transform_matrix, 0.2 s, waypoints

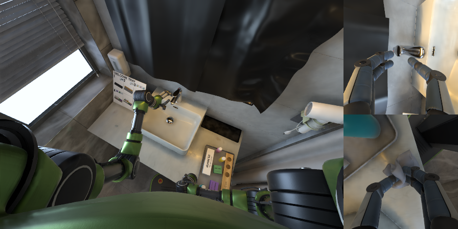R 152 -104 820, 3 -1 -100, -74 68 -3, 0, tips 0 -5 146, 12 10 145, -12 10 147. L 627 75 1115, 67 -62 -41, -37 20 -91, 30, tips 0 24 146, 12 -23 146, -12 -23 146. Base. Camera 99 6 1823, 49 5 -87, 9 -100 0
right matrix: -0.676 -0.736 0.027 0.152 -0.736 0.676 -0.011 -0.104 -0.010 -0.028 -1.000 0.820; gripper: 0.000; thumb: 0.000 -0.005 0.146; index: 0.012 0.010 0.145; middle: -0.012 0.010 0.147
left matrix: -0.644 -0.366 0.672 0.627 -0.760 0.204 -0.617 0.075 0.089 -0.908 -0.410 1.115; gripper: 0.030; thumb: 0.000 0.024 0.146; index: 0.012 -0.023 0.146; middle: -0.012 -0.023 0.146
base: 0.000 0.000 0.000

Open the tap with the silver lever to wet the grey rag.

right matrix: -0.677 -0.736 0.018 0.159 -0.736 0.677 -0.013 -0.107 -0.003 -0.022 -1.000 0.818; thumb: 0.000 0.023 0.127; index: 0.012 -0.008 0.136; middle: -0.012 -0.014 0.135
left matrix: -0.644 -0.366 0.672 0.627 -0.760 0.204 -0.617 0.075 0.089 -0.908 -0.409 1.115
